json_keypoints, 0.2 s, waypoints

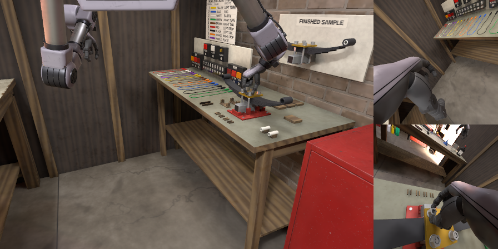R 417 -457 986, -2 0 -100, 13 99 0, 5, tips 14 32 124, 22 61 125, 5 44 68, -11 40 61, -27 37 55. L 441 300 1143, 0 0 -100, -100 1 0, 38, tips 15 -10 115, 24 -82 117, 5 -43 74, -11 -40 66, -27 -38 59. Base. Camera -770 -140 1353, 91 -1 -41, -1 -100 -1
{"right": {"points": [419.4, -457.3, 1105.7, 415.1, -469.1, 985.7, 418.4, -444.4, 985.7], "thumb": [14.1, 32.3, 124.0], "index": [21.6, 60.5, 125.1], "middle": [5.0, 43.8, 68.3], "ring": [-11.4, 39.9, 60.6], "little": [-27.1, 37.4, 55.1]}, "left": {"points": [441.0, 299.4, 1263.5, 412.2, 299.7, 1143.4, 470.0, 299.3, 1143.5], "thumb": [15.5, -10.0, 114.9], "index": [24.0, -82.4, 116.7], "middle": [5.0, -43.3, 73.9], "ring": [-11.3, -40.1, 65.9], "little": [-27.1, -37.9, 59.0]}, "base": [0.0, 0.0, 0.000]}

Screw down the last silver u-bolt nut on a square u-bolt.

{"right": {"points": [418.4, -458.9, 1105.6, 411.6, -467.2, 985.7, 421.2, -449.7, 985.6], "thumb": [16.0, 38.2, 122.4], "index": [21.7, 55.9, 123.6], "middle": [5.0, 43.8, 66.2], "ring": [-11.4, 40.4, 59.6], "little": [-27.1, 38.4, 53.4]}, "left": {"points": [440.9, 299.5, 1263.4, 412.2, 299.7, 1143.4, 469.8, 299.3, 1143.4], "thumb": [15.5, -9.9, 114.9], "index": [23.7, -82.4, 116.7], "middle": [5.0, -43.1, 74.0], "ring": [-11.4, -40.0, 65.9], "little": [-27.4, -37.8, 58.8]}, "base": [-0.1, -0.2, 0.000]}
